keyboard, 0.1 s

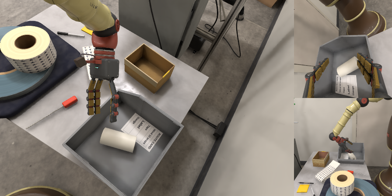R -79 578 246, 1 64 -77, -68 57 46, 94. Camera 1200, 10 87 48, 99 -11 0

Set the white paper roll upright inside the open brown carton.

> d5 f3 s3 i2 e3
